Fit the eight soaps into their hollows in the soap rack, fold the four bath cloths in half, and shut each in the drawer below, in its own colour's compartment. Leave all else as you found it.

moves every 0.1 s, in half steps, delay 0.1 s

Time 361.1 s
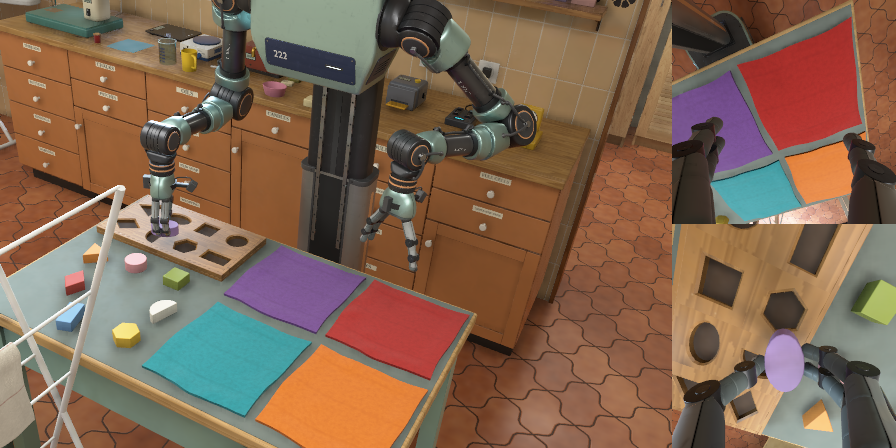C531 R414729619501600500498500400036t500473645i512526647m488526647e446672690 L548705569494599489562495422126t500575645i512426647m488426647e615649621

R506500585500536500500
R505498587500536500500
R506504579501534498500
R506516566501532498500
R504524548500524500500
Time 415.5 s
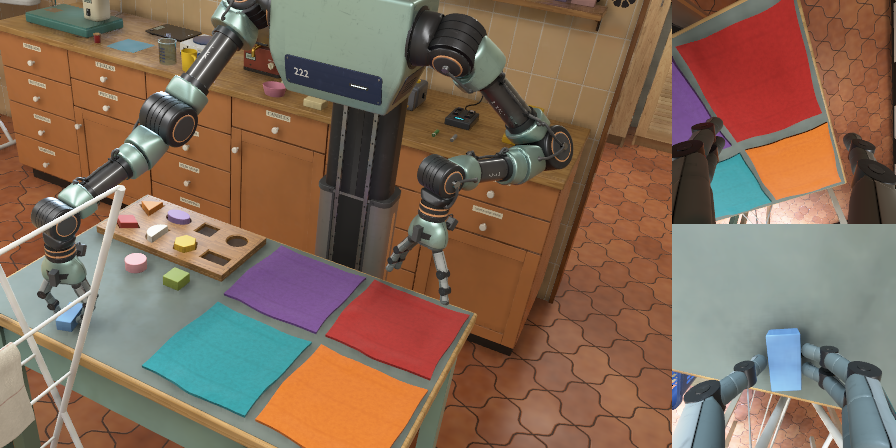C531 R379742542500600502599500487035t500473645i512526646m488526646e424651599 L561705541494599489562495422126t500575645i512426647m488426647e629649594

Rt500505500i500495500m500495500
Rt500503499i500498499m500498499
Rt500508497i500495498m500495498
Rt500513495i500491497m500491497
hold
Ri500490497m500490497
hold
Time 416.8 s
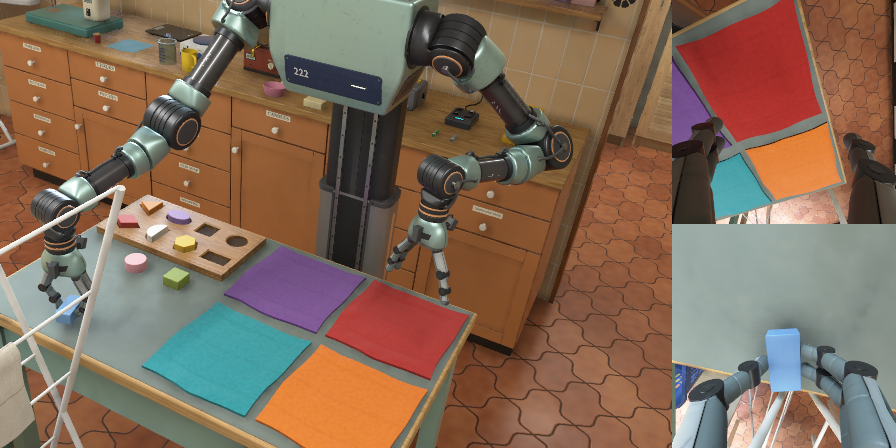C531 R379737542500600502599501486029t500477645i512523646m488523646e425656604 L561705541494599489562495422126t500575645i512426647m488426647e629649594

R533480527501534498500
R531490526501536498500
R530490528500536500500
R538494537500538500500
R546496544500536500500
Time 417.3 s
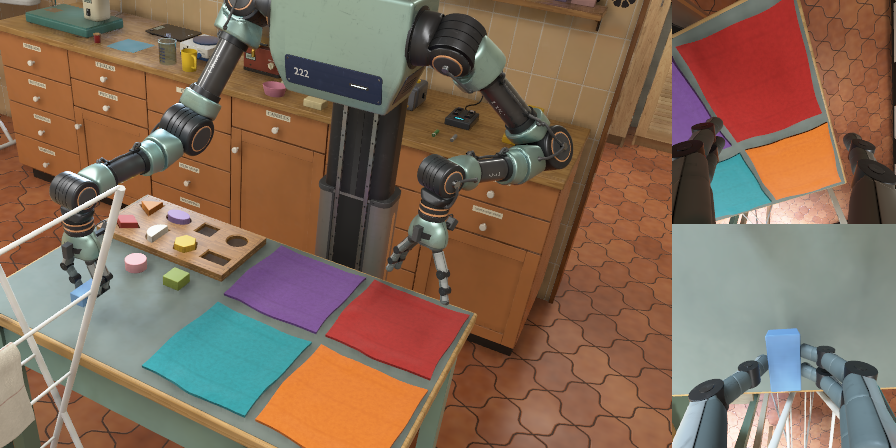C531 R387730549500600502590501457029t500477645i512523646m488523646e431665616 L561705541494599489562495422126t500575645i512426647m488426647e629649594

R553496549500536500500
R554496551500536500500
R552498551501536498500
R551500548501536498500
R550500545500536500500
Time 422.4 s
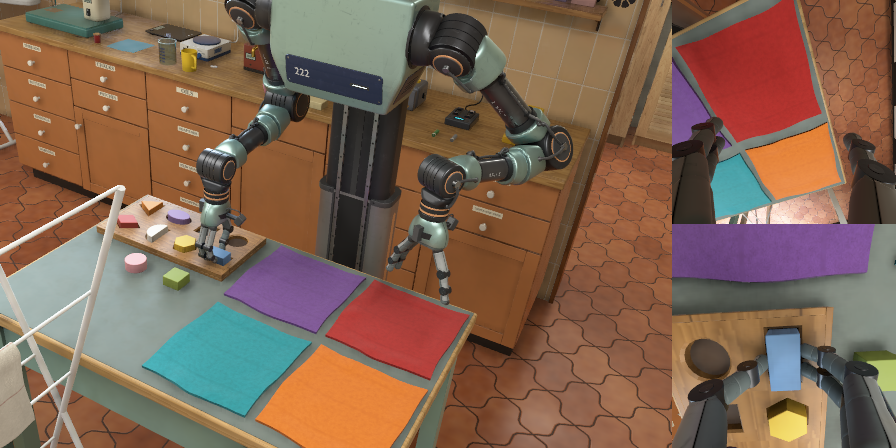C531 R448739606501600499456499410032t500475645i512525646m488525646e484665675 L561705542494599489562495422126t500575645i512426647m488426647e628649594

Rt500491500i500508500m500508500
Rt500488500i500510500m500510500
Ri500509500
Rt500494500
Rm500503500
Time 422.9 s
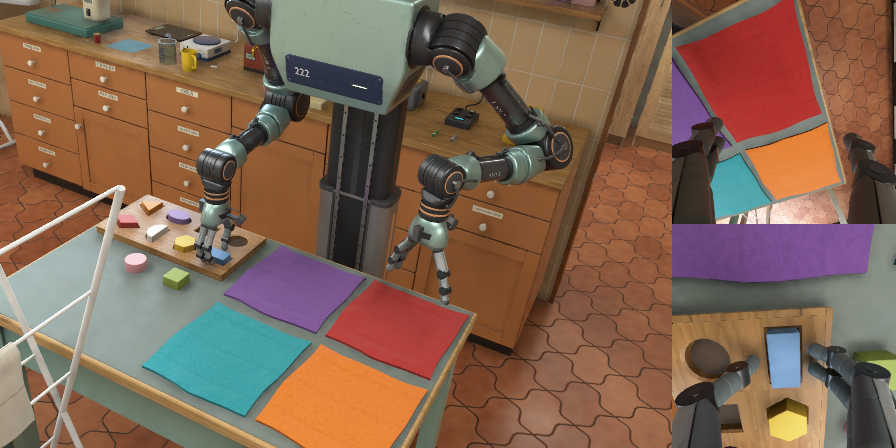C531 R448738606501600499456499410054t500464645i512535646m488535646e484665675 L561705542494599489562495422126t500575645i512426647m488426647e628649594

hold
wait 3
R500486500t500499500
R496474499
R489464490
R478458477
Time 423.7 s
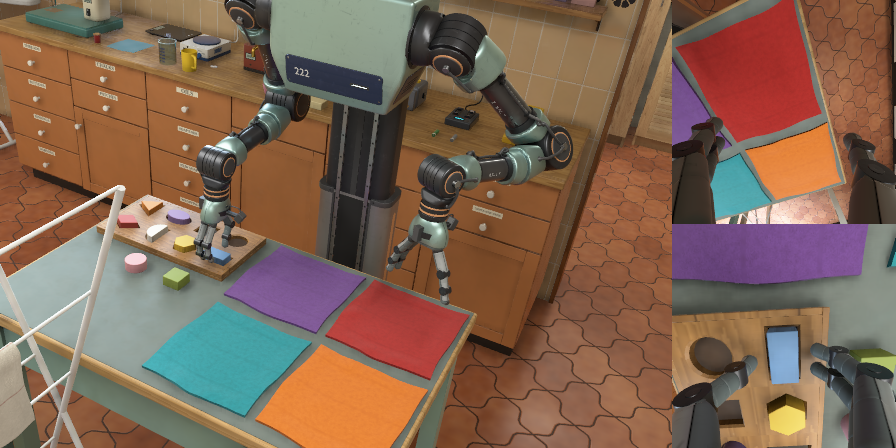C531 R448737606501600499456499410058t500462646i512537646m488537646e484665675 L561705542494599489562495422126t500575645i512426647m488426647e628649594

R462464459
R449476441
R445492435
R445506440503500499500
R449512446
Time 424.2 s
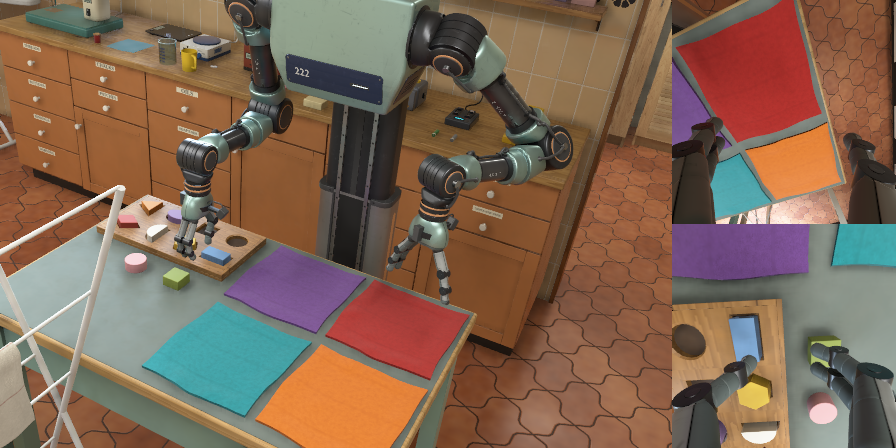C531 R439728595501600499456499410058t500462646i512537646m488537646e472671665 L561705542494599489562495422126t500575645i512426647m488426647e629649594

R458514457
R473518473
R485518484
R494512494
hold
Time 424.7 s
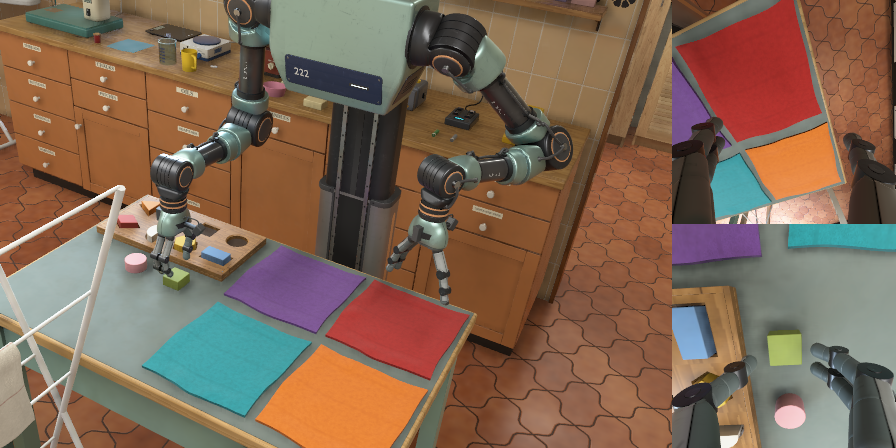C531 R427733583501600500456501410058t500462646i512537646m488537646e462674654 L561705541494599489562495422126t500575645i512426647m488426647e629649594

hold
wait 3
R501498503
hold
hold
hold
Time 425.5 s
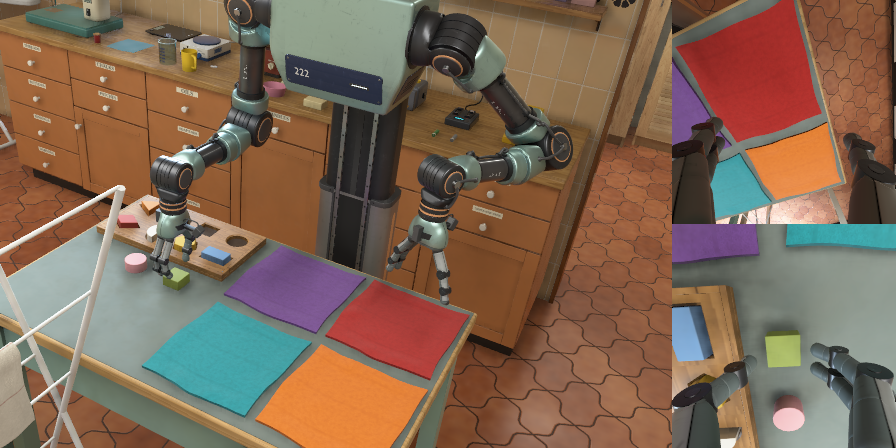C531 R427734583501600500456500410058t500462646i512537646m488537646e462674654 L561705541494599489562495422126t500575645i512426647m488426647e628649594

R499508502
R499516502
R502524501
R502530501
R499526502
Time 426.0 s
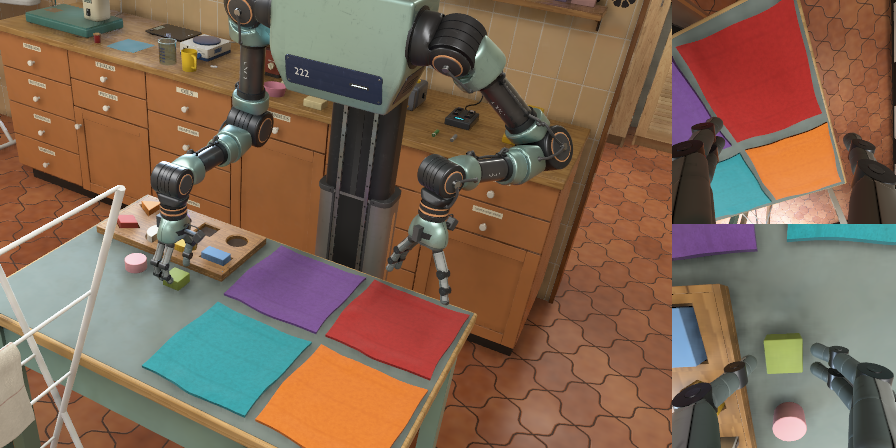C531 R428738583501600500456501410058t500462646i512537646m488537646e462674654 L561705541494599489562495422126t500575645i512426647m488426647e628649594

R499518502
hold
R500502500
hold
hold
Rt500504500i500496500m500496500
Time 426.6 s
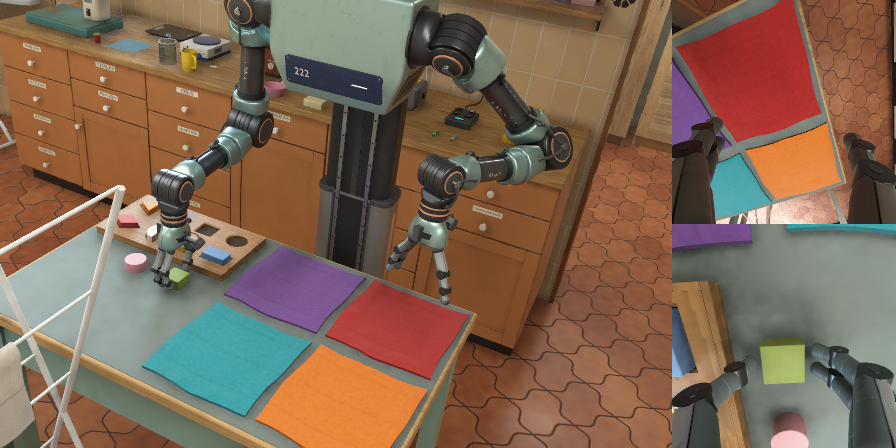C531 R428742583501600500456500410058t500462646i512537646m488537646e462675653 L561705541494599489562495422126t500575645i512426647m488426647e628649594

Rt500505500i500495500m500495500
Rt500505500
Rt500505500i500495500m500495500
Rt500505500i500495500m500495500
Rt500505500i500495500m500495500
Rt500505500i500495500m500495500
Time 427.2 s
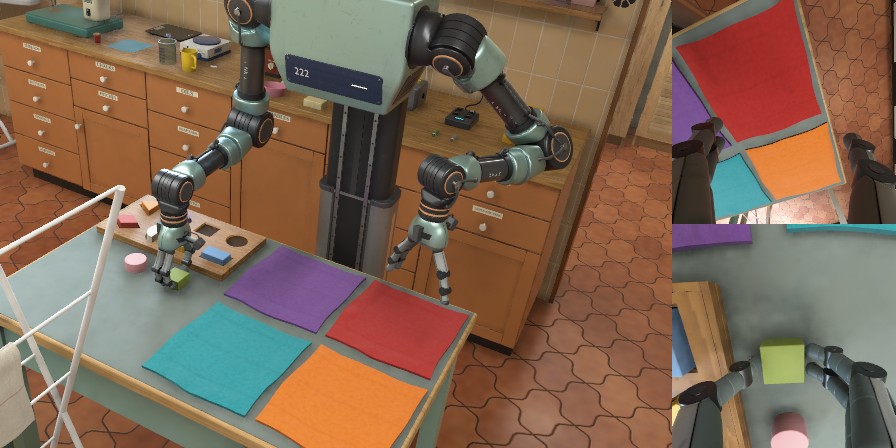C531 R428742583501600500456500410045t500468646i512530646m488531646e462675653 L561705541494599489562495422126t500575645i512426647m488426647e628649594

Rt500501500i500499500m500499500
Rt500506498i500496499m500496499
Rt500511497i500492498m500493498
Rt500514496i500490498m500490498
hold
Rt500514497i500489498m500489498
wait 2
R499484504
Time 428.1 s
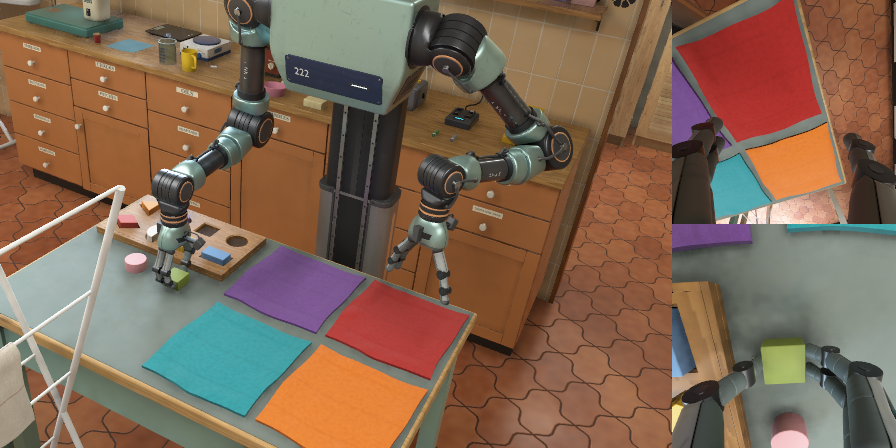C531 R428742583501600500456500410040t500471645i512528647m488528647e462675653 L561705541494599489562495422126t500575645i512426647m488426647e628649594

R499466508
R503454522
R507452541
R513462564
R513476581
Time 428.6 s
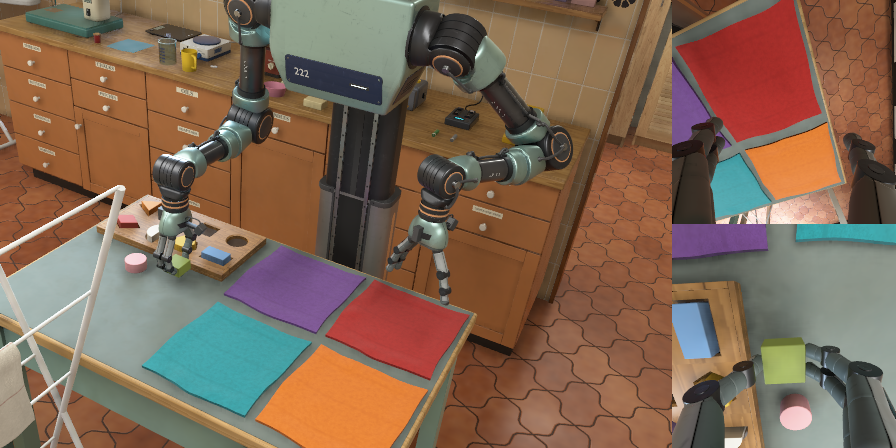C531 R428734586501600500456500410040t500471646i512528647m488528647e462673659 L561705541494599489562495422126t500575645i512426647m488426647e628649594

R514490590
R515500588
R517502589
R518500587
R519500590
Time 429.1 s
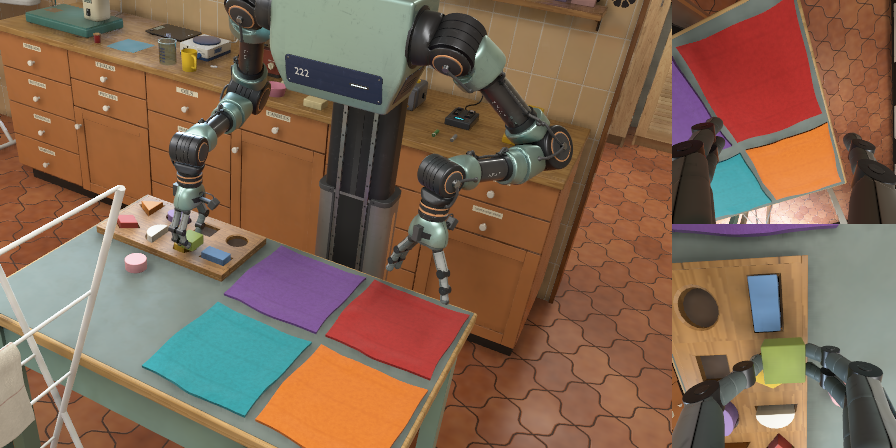C531 R432730608501600500456500410040t500471646i512528647m488528647e457662685 L561705542494599489562495422126t500575645i512426647m488426647e628649594

R516502586
R515506584
R513512571
R510518550
R504520529
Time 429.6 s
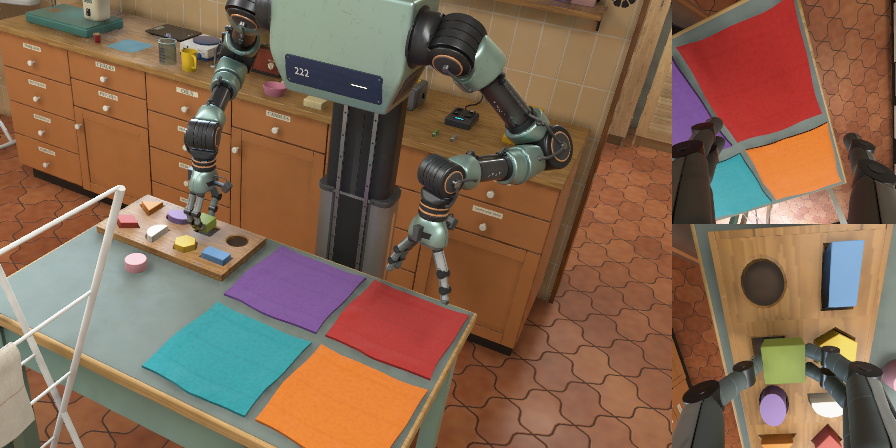C531 R437732633501600500456500410040t500471646i512528647m488528647e449643704 L561705542494599489562495422126t500575645i512426647m488426647e628649594

R502514513
hold
hold
hold
hold
hold
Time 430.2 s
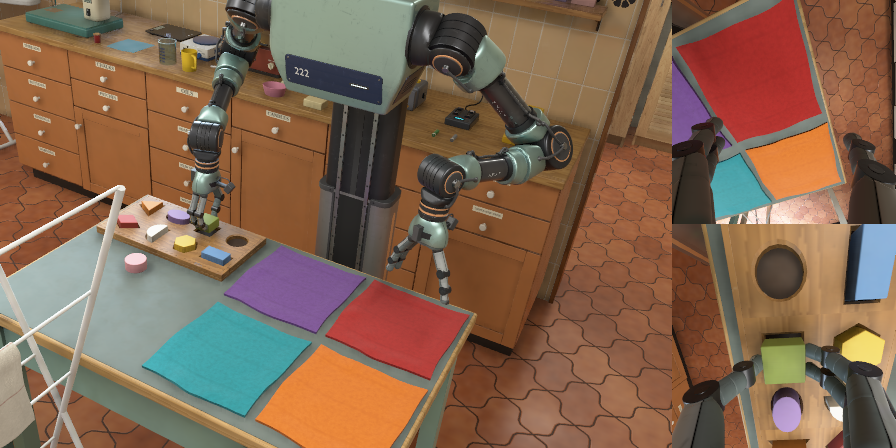C531 R437735637501600500456500410040t500471646i512528647m488528647e450641706 L561705542494599489562495422126t500575645i512426647m488426647e628649594

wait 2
R501502498
R501504498498500499500
R500506500
R499508502
R500508500
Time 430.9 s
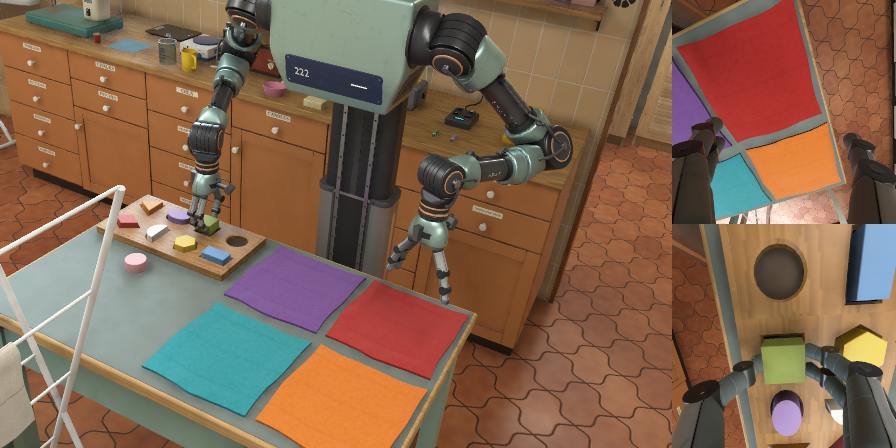C531 R437736637502600499456500410040t500471646i512528647m488528647e450641706 L561705542494599489562495422126t500575645i512426647m488426647e628649594

R500508500
R500508500
R500506500
hold
R500500500
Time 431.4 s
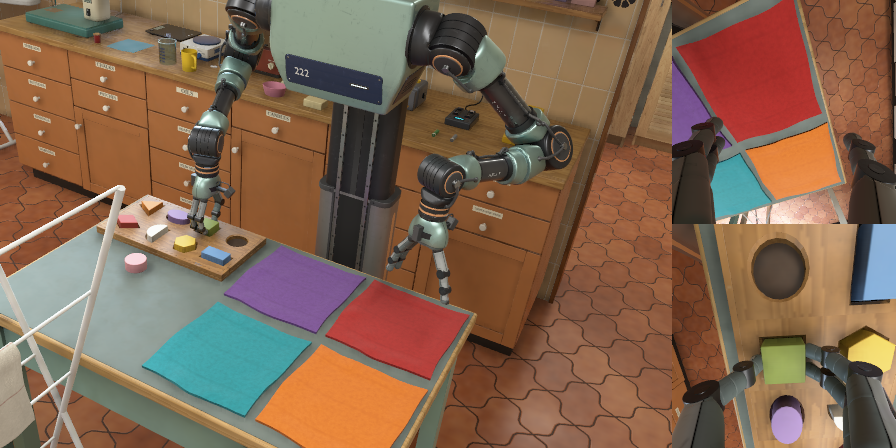C531 R437738637501600499456500410040t500471646i512528647m488528647e452643705 L561705542494599489562495422126t500575645i512426647m488426647e628649594

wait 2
Rt500510497i500492498m500492498
Rt500503499i500497499m500497499
Rt500499500i500501500m500501500
Rt500498500i500502500m500502500
Rt500497500i500504500m500504500
Rt500496500i500504500m500504500
Rt500494500i500506500m500506500
hold
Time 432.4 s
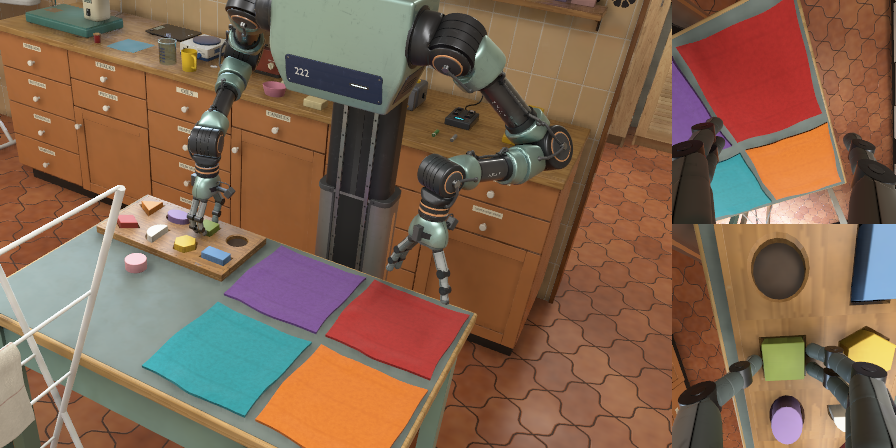C531 R437738637501600499456500410049t500466646i512532647m488532647e452643705 L561705542494599489562495422126t500575645i512426647m488426647e628649594

hold
hold
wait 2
R500486500t500496500i500504500m500504500
R498472499
R490464488
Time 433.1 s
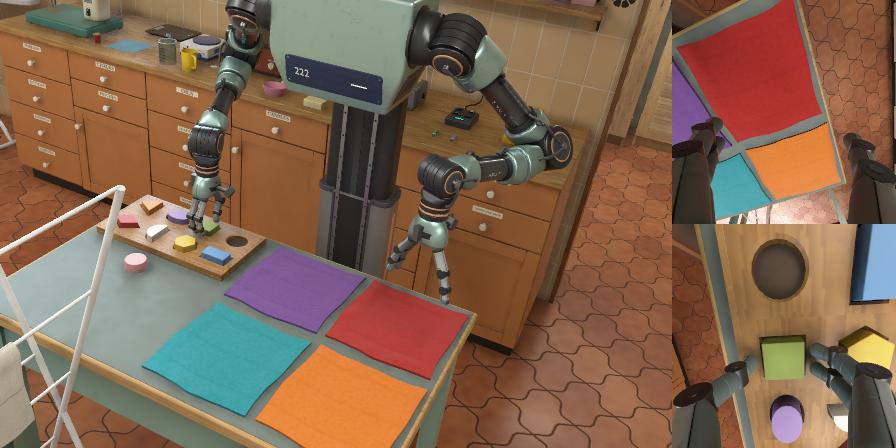C531 R437737637501600499456500410057t500462646i512537647m488537647e451642705 L561705542494599489562495422126t500575645i512426647m488426647e628649594

R474460472
R457466455
R441474439
R436486430
R435496428
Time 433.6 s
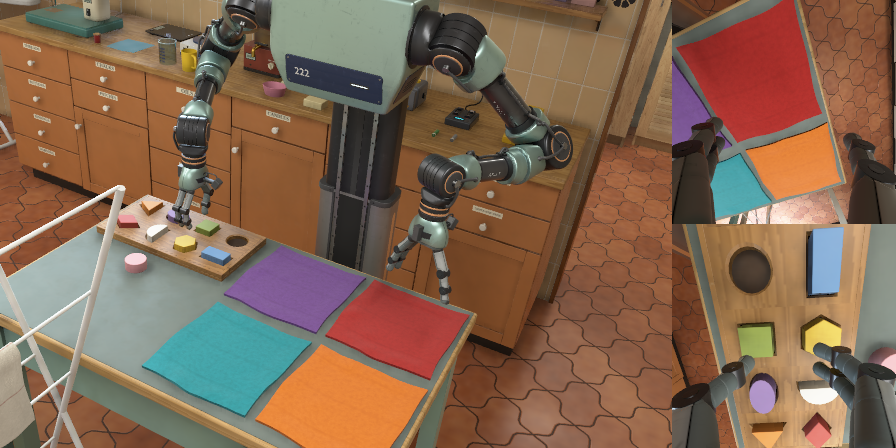C531 R431729630501600499456500410064t500459646i512540647m488540647e436641701 L561705542494599489562495422126t500575645i512426647m488426647e628649594

R438502429
R440504430
R436506428501500503500
R438508431
R448512439
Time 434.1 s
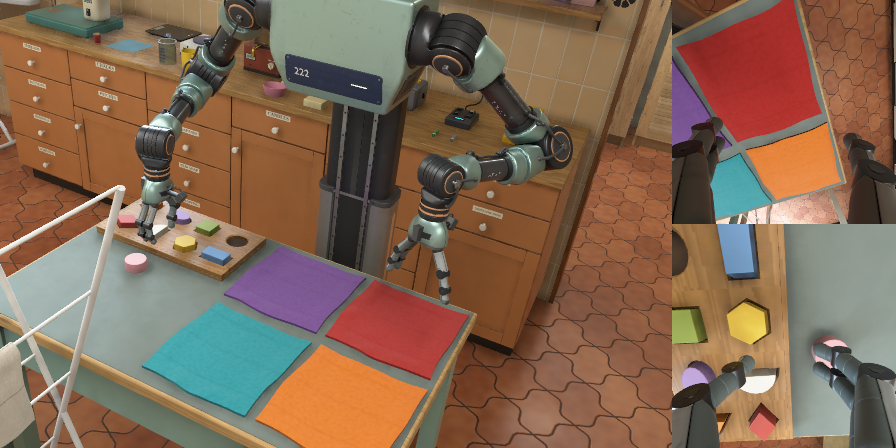C531 R411729608501600500456500410064t500459646i512540647m488540647e431656683 L561705542494599489562495422126t500575645i512426647m488426647e628649594

R456518450
R471520468
R481518481
R492510493
hold
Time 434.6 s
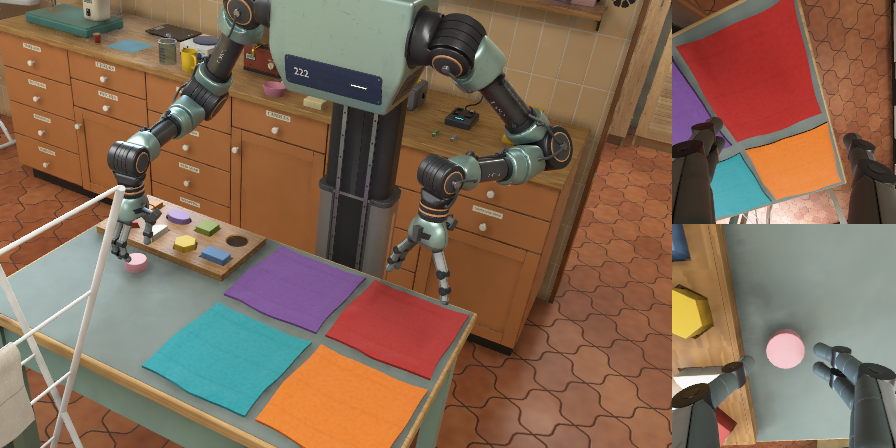C531 R400734596501600500456501410064t500459646i512540647m488540647e432664668 L561705541494599489562495422126t500575645i512426647m488426647e628649594

hold
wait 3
R501498503
hold
hold
hold
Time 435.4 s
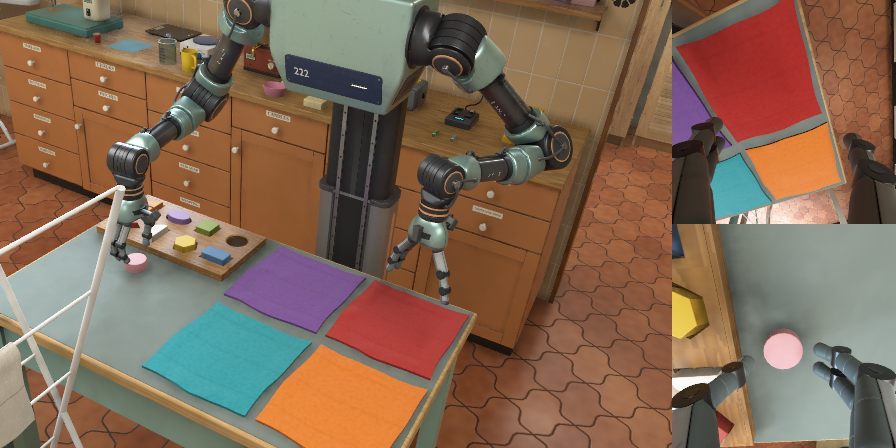C531 R400734596501600500456500410064t500459646i512540647m488540647e432664668 L561705542494599489562495422126t500575645i512426647m488426647e628649594

R501506503
R501514503
R501522503
R501528503
R501526503501498498500
R501518503
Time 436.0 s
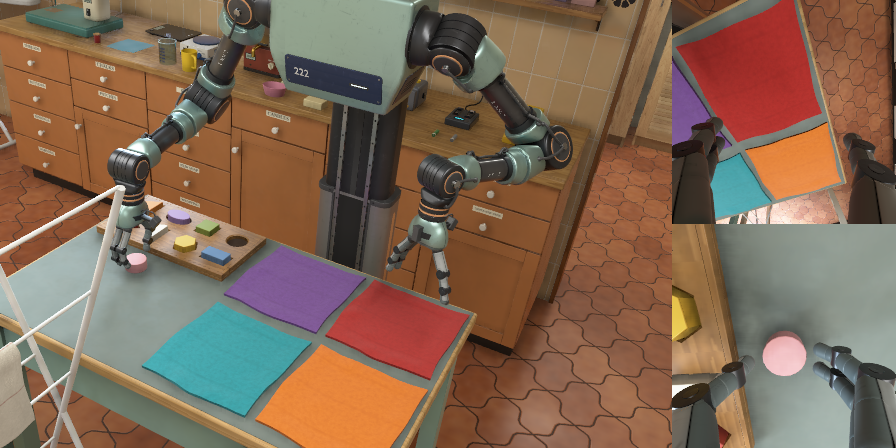C531 R400739596501600500456500410064t500459646i512540647m488540647e434666666 L561705542494599489562495422126t500575645i512426647m488426647e628649594

hold
hold
hold
Rt500505500i500495500m500495500
hold
Rt500505500i500495500m500495500
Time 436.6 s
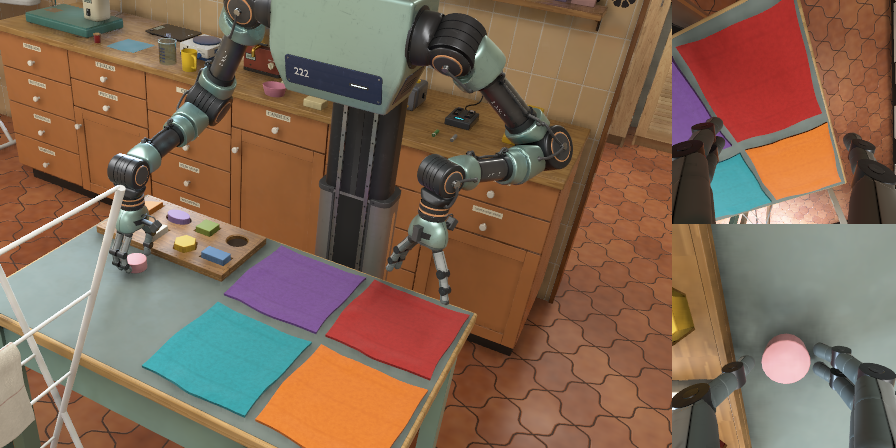C531 R401741597502600500457501410063t500459646i512539647m488539647e435666665 L561705542494599489562495422126t500575645i512426647m488426647e628649594

Rt500505500i500495500m500495500
R499500502t500505500i500495500m500495500
Rt500505500i500495500m500495500
Rt500505500i500495500m500495500
Rt500501500i500499500m500499500
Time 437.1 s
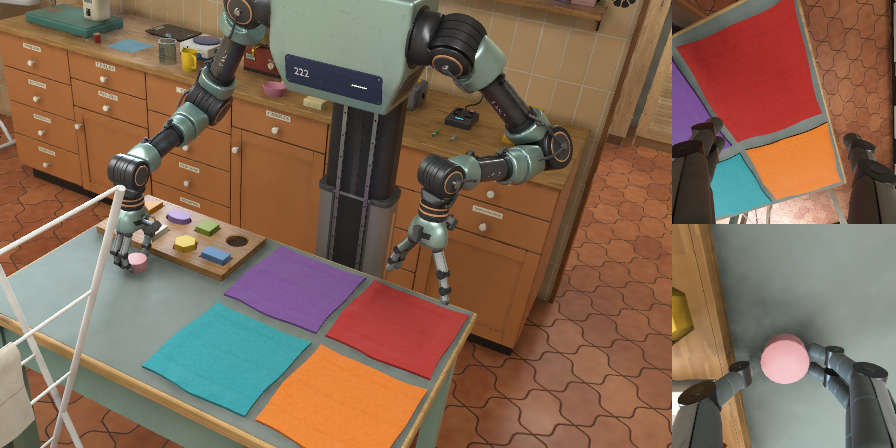C531 R400741597502600500457501410047t500467646i512532647m488532647e435666665 L561705541494599489562495422126t500575645i512426647m488426647e628649594

Rt500505499i500496499m500496499
Rt500511497i500492498m500493498
Rt500514496i500489498m500490498
Ri500490498
Rt500514497i500489498m500489498
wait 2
R502482501
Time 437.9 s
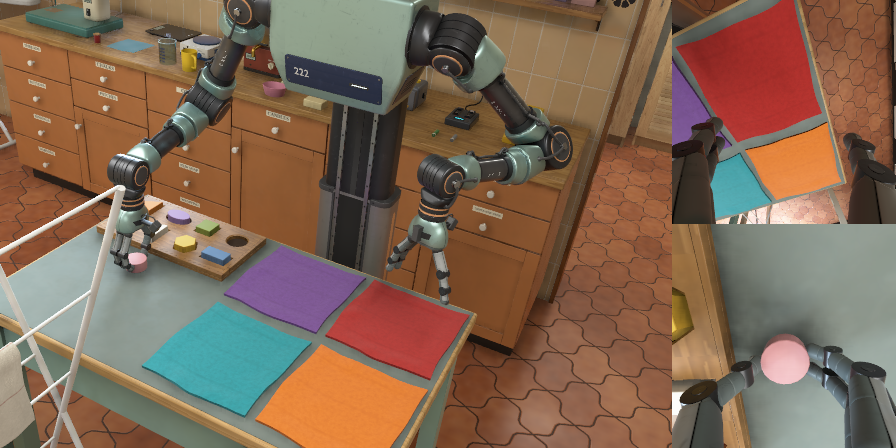C531 R400741597502600500457501410044t500469645i512531647m488530646e435666665 L561705541494599489562495422126t500575645i512426647m488426647e628649594

R506464500
R520454509
R535452521
R555462530
R571476540
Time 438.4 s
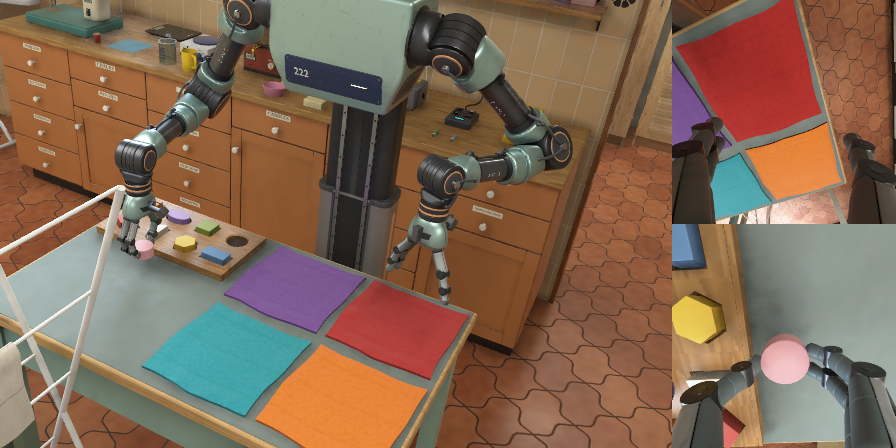C531 R406732599501600500457501410044t500469645i512531647m488530646e433663671 L561705541494599489562495422126t500575645i512426647m488426647e628649594

R580488544
R580496544
R582500544
R582500544
R584498543
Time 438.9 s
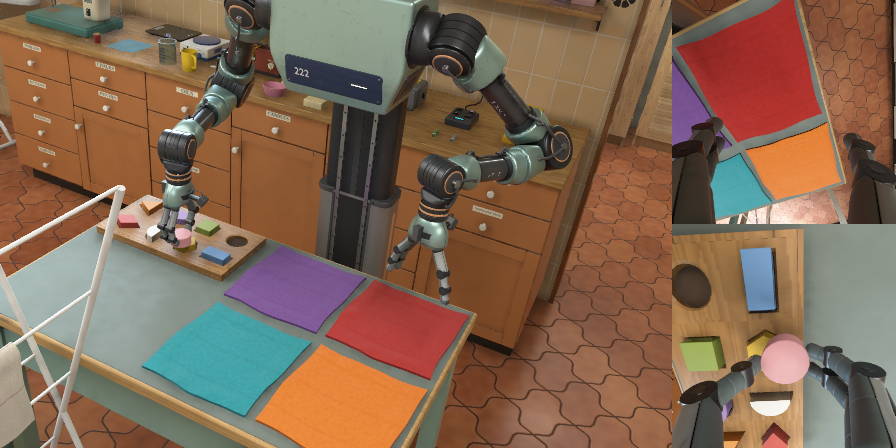C531 R427730611501600500457501410044t500469645i512531647m488530646e447661685 L561705542494599489562495422126t500575645i512426647m488426647e628649594

R583498542
R581498542
R579500541
R575506540
R563512533
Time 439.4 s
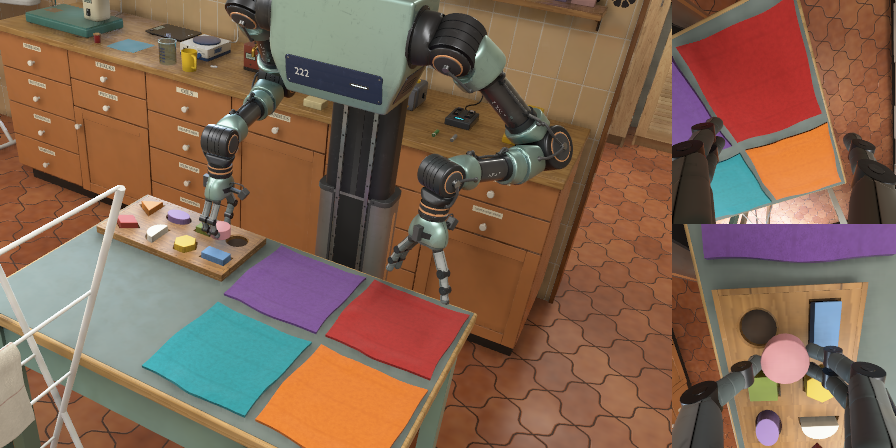C531 R450730622501600500457501410044t500469645i512531647m488530646e477655693 L561705542494599489562495422126t500575645i512426647m488426647e628649594

R545518523
R525522513
R510514508
R501504503500502500500
R498500499
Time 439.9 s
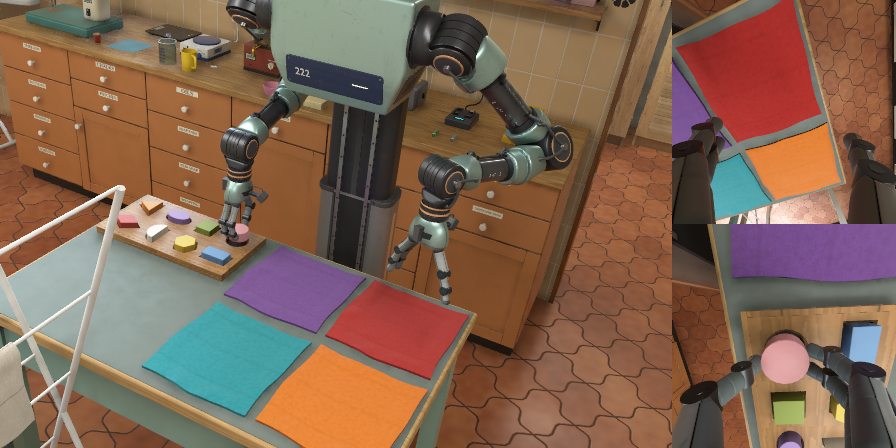C531 R459734627501600500457501410044t500469645i512531647m488530646e494649692 L561705542494599489562495422126t500575645i512426647m488426647e628649594

hold
hold
hold
R496500499
hold
hold
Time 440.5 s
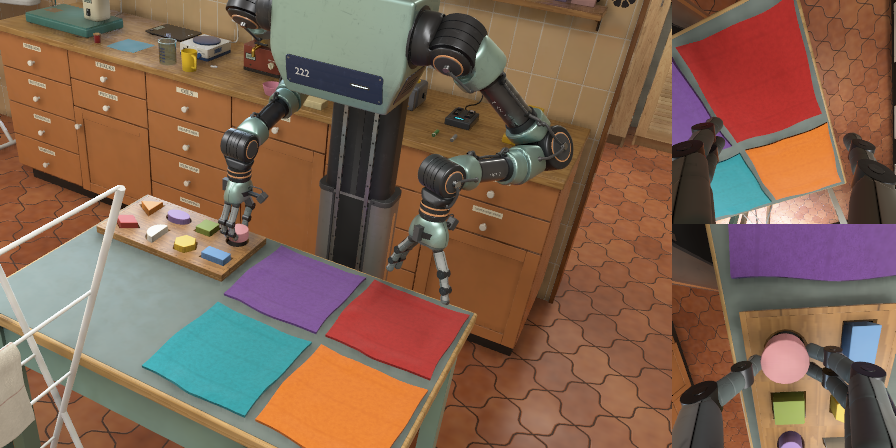C531 R459734627501600500456501410044t500469645i512531647m488530646e494649691 L561705542494599489562495422126t500575645i512426647m488426647e628649594

hold
R498502499498500499500
R498506499
R497510501
R497510501
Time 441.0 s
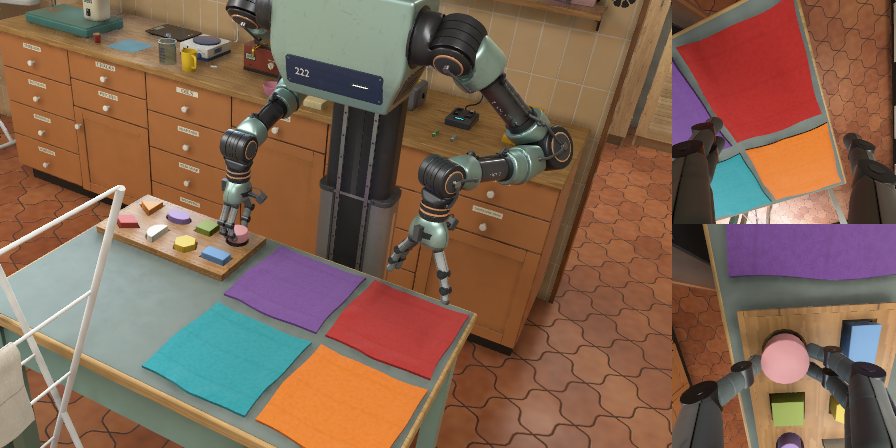C531 R458735627501600499456500410044t500469645i512531647m488530646e493649692 L561705542494599489562495422126t500575645i512426647m488426647e628649594

R497510501
R497510501
R500510500
R500508500
hold
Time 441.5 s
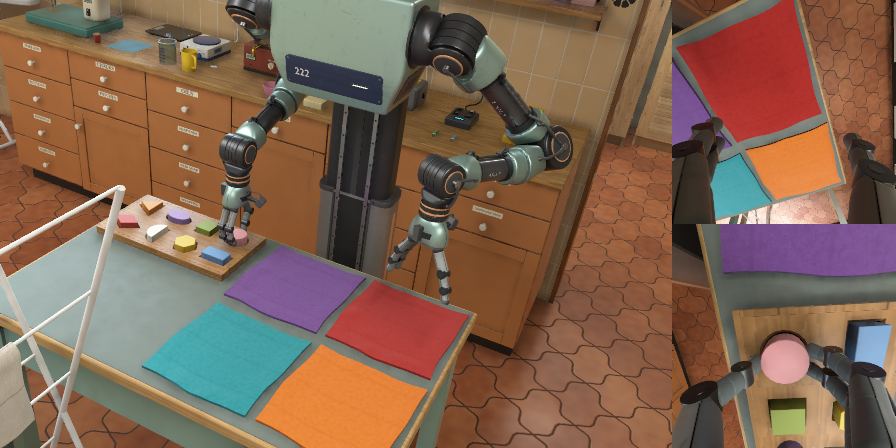C531 R458738627502600499456500410044t500469645i512531647m488530646e492650691 L561705542494599489562495422126t500575645i512426647m488426647e628649594

hold
hold
Rt500507499i500494499m500495499
Rt500499500i500499500m500499500
Rt500499500i500502500m500502500
Rt500498500i500503500m500503500
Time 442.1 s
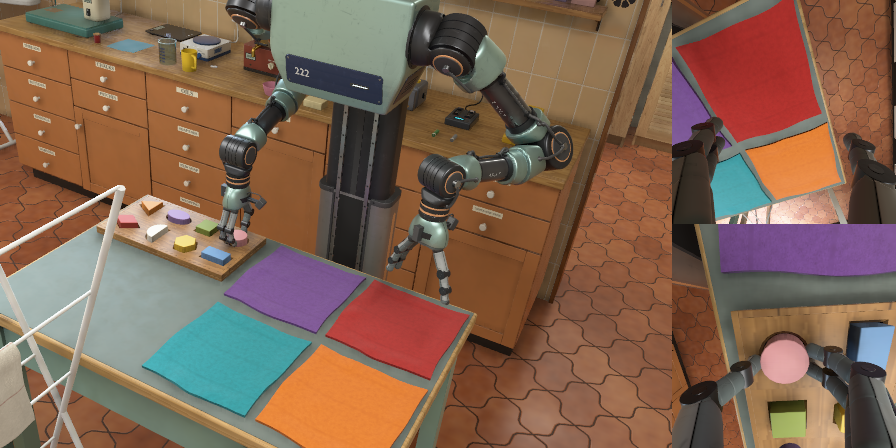C531 R458738627501600499456500410045t500468646i512531647m488531646e492651691 L561705542494599489562495422126t500575645i512426647m488426647e628649594

Rt500497500i500504500m500504500
Rt500492500i500507500m500507500
Rt500493500
Ri500504500
Rt500499500
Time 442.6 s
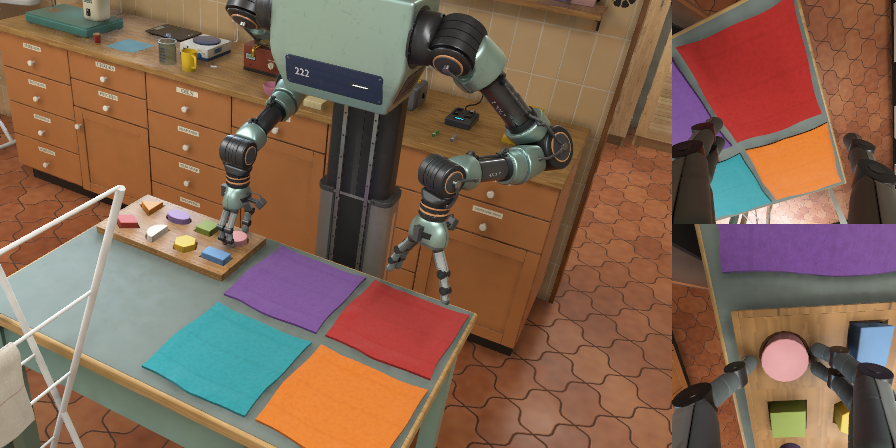C531 R458738627501600499456500410060t500460646i512538647m488538647e492650691 L561705542494599489562495422126t500575645i512426647m488426647e628649594

hold
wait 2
R500486500 L494504494500494500500t500492500i500509500m500509500
R498470499 L488510487499486502500t500488500i500512500m500512500
R493458489 L482514479499480504500t500489500i500511500m500511500
R486452474 L478518473501474504500t500491499i500511499m500511499
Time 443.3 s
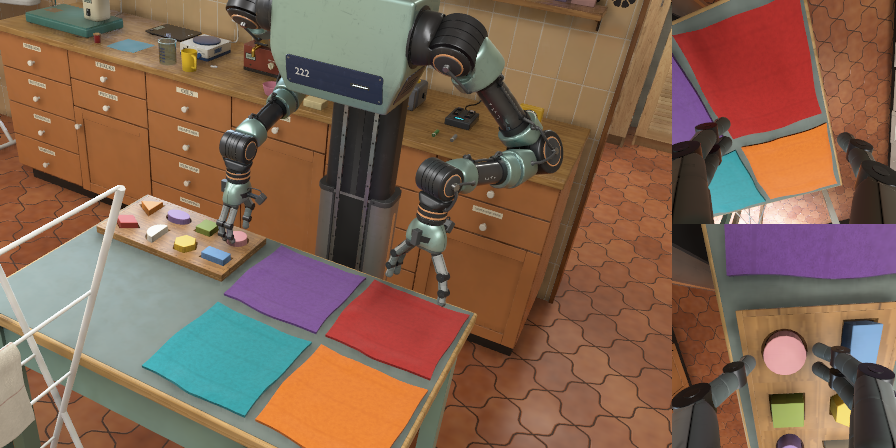C531 R458735627501600499456500410061t500460646i512539647m488539647e493650692 L560707540494599488566495425117t500568646i512434647m488434647e625653596

R476458453 L472522465501468504500t500493500i500511500m500511500
R468470435 L469524461501464504500t500494500i500511500m500511500
R467480426 L467526463499464504500t500494500i500512500m500512500
R467484426 L465526462499464504500t500493500i500512500m500512500
R469488427 L464518464501464504500t500493500i500512500m500512500
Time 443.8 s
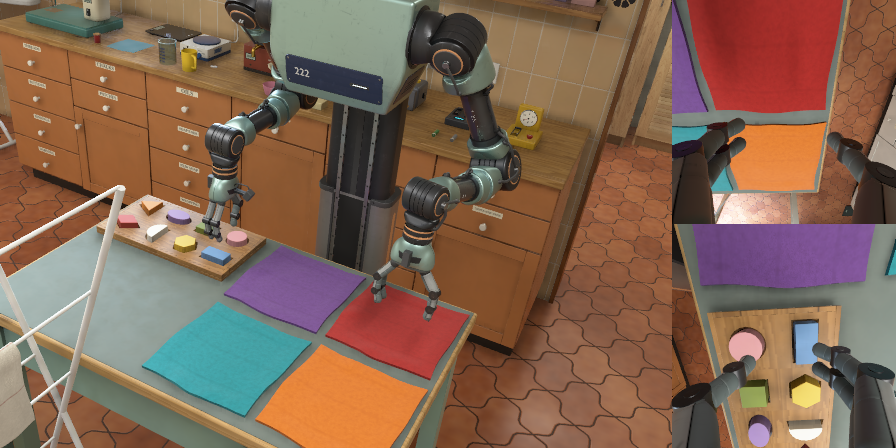C531 R451725611502600499456500410061t500460646i512539647m488539647e490659682 L552714529493599486587499451087t500556646i512452647m488452647e606666599

R469492425 L465510466503464503500t500492500i500512500m500512500
R470494423 L463506468504464501500t500491500i500512500m500512500
R469496425500502500500 L461504467504466501500t500491500i500505500m500505500
R469494427 L460502464504466501500t500491500i500505500m500505500
R469494425 L460502464504464501500t500490500
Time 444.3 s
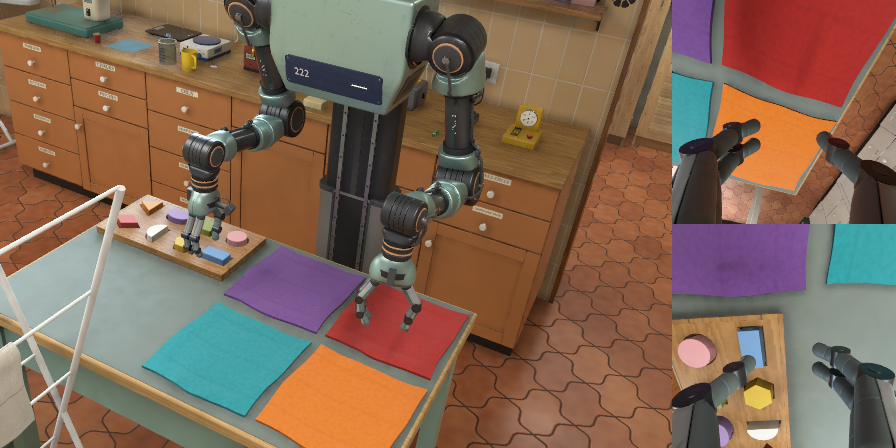C531 R442724590502600500455500411062t500460646i512539647m488539647e482670662 L542717519495599488598502482060t500543646i512466647m488466647e586674594

R472494424 L460500464503462503500t500498500
R473494427 L463500468503464503500t500488498i500512498m500512498
R471494426 L463502468504464501500t500495500i500501500m500501500
R470496430500502500500 L463504468504464501500t500487497i500508498m500508498
R469496427 L461502467501464503500t500500501i500495501m500495501
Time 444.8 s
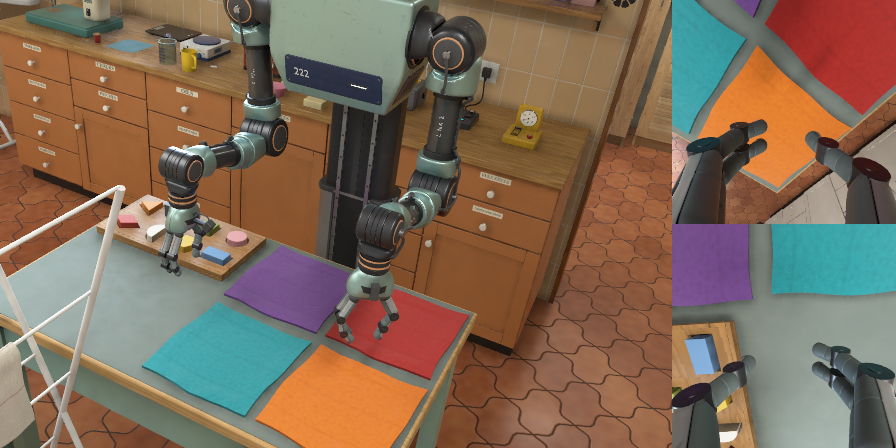C531 R435723571502600500455501411062t500460646i512539647m488539647e472675641 L532718510497599490599504514041t500532645i512474646m488474646e570675585

R471494426 L459502466501464503500
R480492425 L456500467504466501500t500504501
R490488420 L448498467504464499500
R498486423 L442498466504464499500i500499500m500499500
R504486423 L436498466504464499500
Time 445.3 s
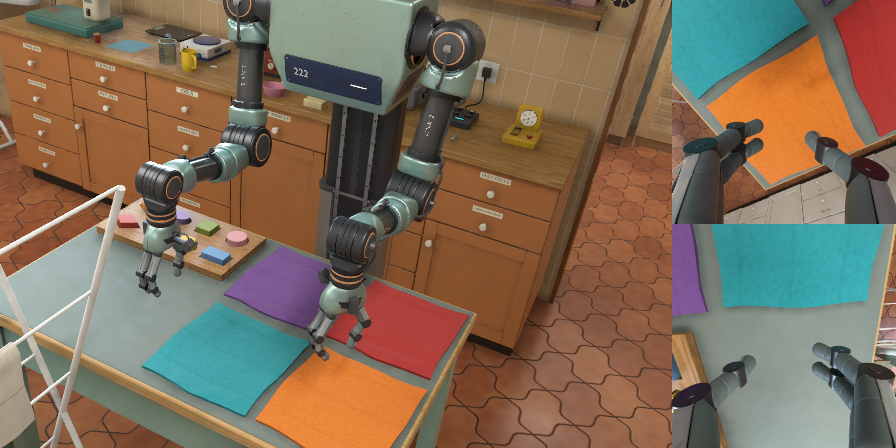C531 R429721550502600500455501411062t500460646i512539647m488539647e464673620 L520718500500600493588504547045t500532645i512470647m488470647e556673575

R508486424 L437496467504466499500
R511484423 L437496467504466499500
R513486422 L434496466504464499500
R515490423 L429496466502466501500
R516490427497502501500 L427494467500470500500
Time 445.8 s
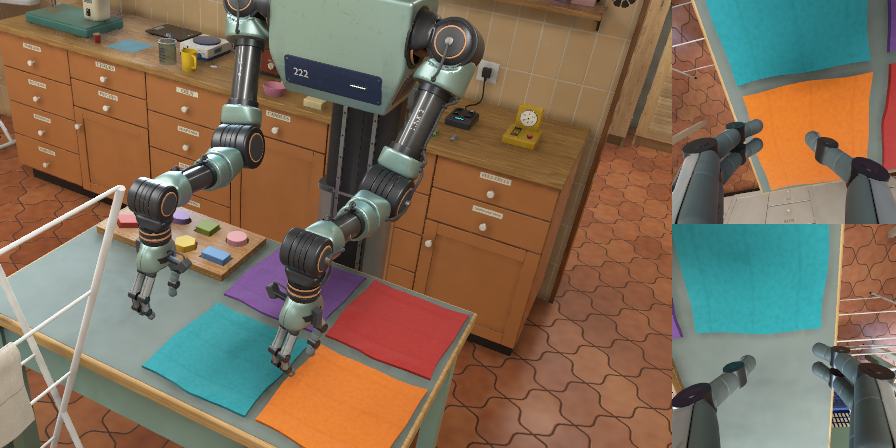C531 R431718526502600500455501411062t500460646i512539647m488539647e461665601 L500718489502600499565499576045t500532645i512469647m488469647e541666561

R513490439 L432494471500474500500
R512492453 L442494477499478502500
R509494469 L460498486497486501500
R505494485 L481498495497494501500
L496496501499498502500
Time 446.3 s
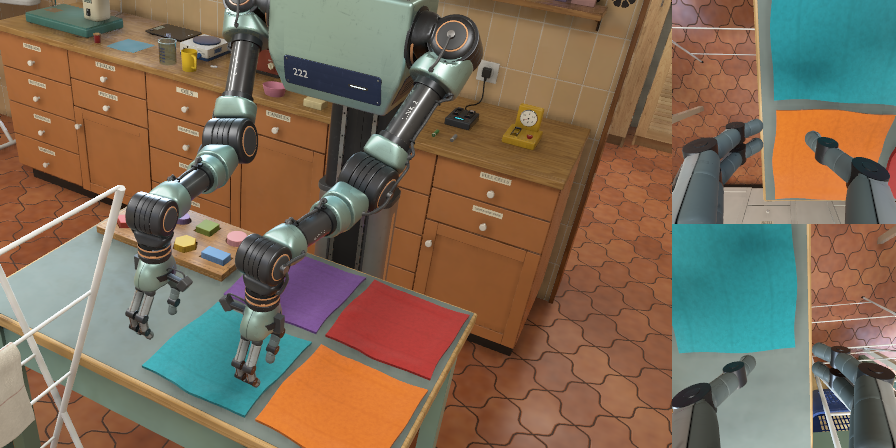C531 R434717512501600500454500411062t500460646i512539647m488539647e459656588 L486718482503600500549499587046t500532645i512469647m488469647e530654549

L501496503
hold
hold
hold
R501498503 L501500503
R503496503 L502500501
